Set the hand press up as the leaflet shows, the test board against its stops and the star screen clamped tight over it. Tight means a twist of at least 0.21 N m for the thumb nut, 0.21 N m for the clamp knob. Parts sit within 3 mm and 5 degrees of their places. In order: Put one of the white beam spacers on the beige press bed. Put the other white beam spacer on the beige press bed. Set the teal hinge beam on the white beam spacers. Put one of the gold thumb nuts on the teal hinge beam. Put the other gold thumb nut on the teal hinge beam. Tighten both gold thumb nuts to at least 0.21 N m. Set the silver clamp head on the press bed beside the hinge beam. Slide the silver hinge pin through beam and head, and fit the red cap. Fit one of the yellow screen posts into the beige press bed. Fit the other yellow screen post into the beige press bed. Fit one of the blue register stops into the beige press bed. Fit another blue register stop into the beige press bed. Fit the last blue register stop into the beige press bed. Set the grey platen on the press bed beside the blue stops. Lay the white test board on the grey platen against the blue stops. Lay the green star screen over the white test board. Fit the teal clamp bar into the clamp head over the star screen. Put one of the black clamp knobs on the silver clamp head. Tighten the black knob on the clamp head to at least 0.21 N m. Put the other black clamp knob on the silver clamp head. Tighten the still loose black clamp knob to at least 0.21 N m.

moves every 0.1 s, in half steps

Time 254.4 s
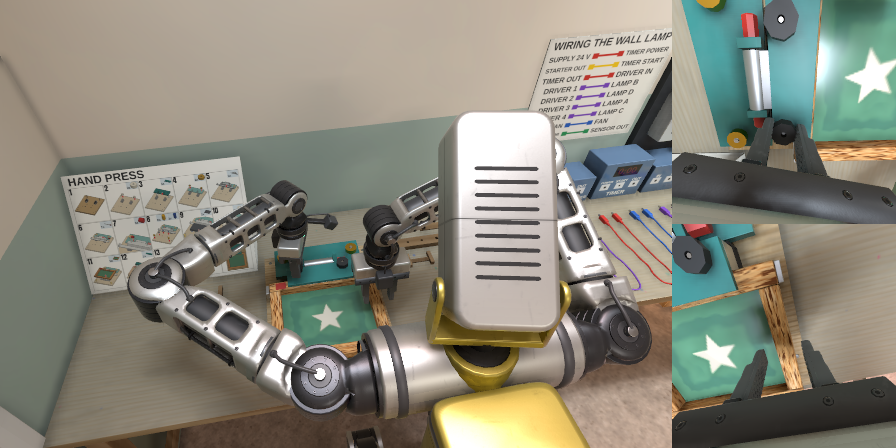C543 R519683377500600500599500515044e585605392 L473684400499600500481500402027e426630346

L500500500500604500500
L500498500500604500500
L500498502500604500500
L502498502500604500500e500498500
L502498500500604500500
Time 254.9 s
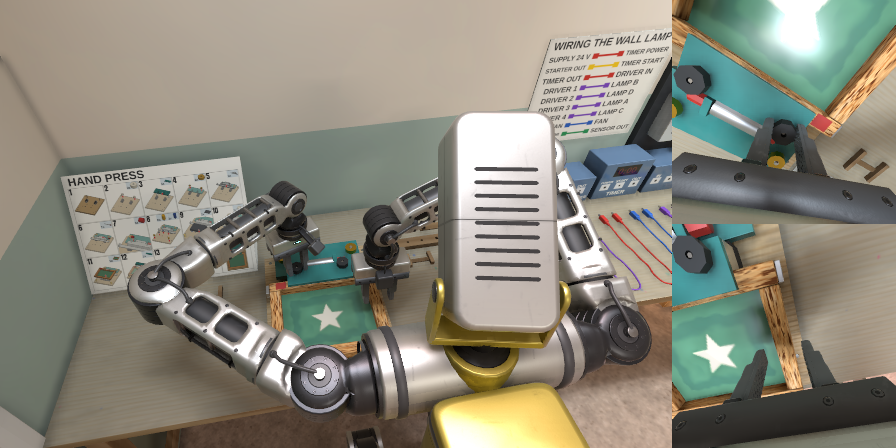C543 R519683377500600500599500515044e585605392 L472684400499600501408500461027e425631346

L502498502500606500500
L502498502500606500500
L504498502500604500500
L504498502500604500500e502496502
L504498502500606500500
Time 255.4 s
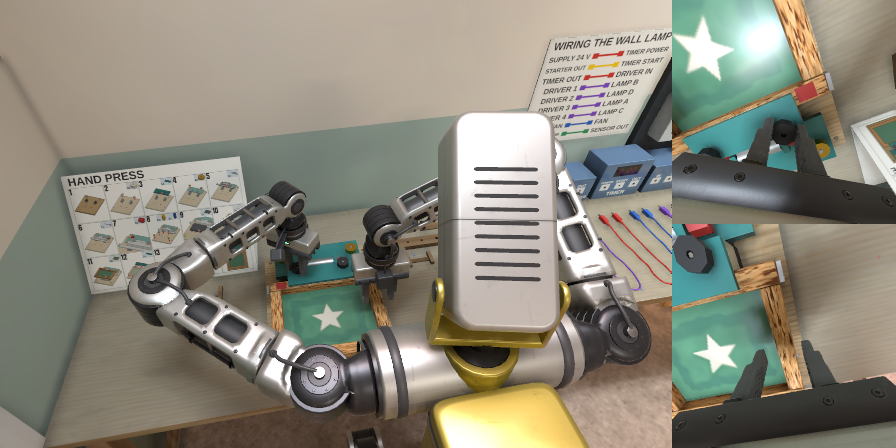C543 R519683377500600500599500515044e585605392 L472684400500600501417500555027e425632346

L504498502500606500500
L504498502500604500500
L504498500500604500500
L504498500500604500500e502496502
L504496500500606500500
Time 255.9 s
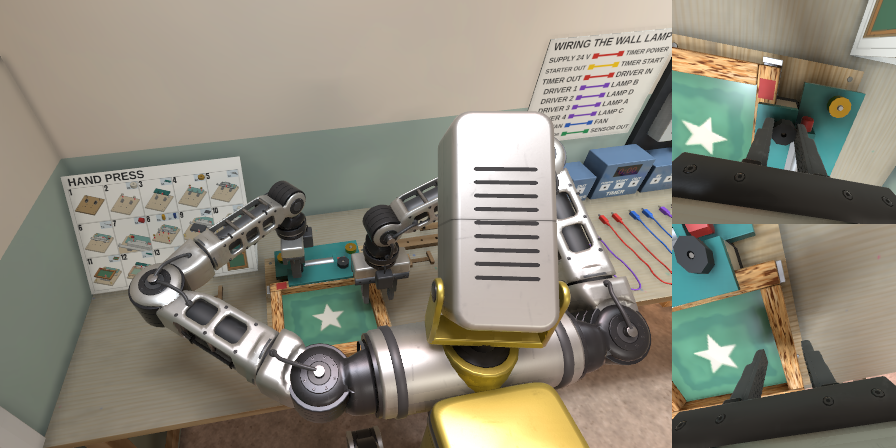C543 R519683378500600500599500515044e585605392 L472684401501600500499500600027e425633346

L504498500500606500500
L504498500500604500500
L504498498500604500500
L504498498500606500500e502496502
L504498498500606500500
